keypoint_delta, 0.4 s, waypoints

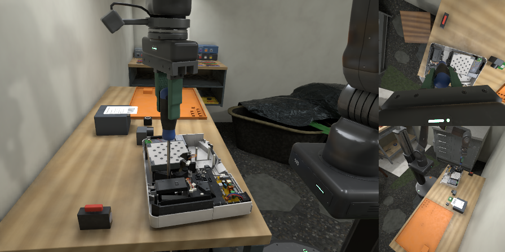R -32 145 397, 1 100 1, -56 0 83, 33. Camera 379, 2 41 91, 100 -5 0

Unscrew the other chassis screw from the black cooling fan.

R499504499481500527517501473
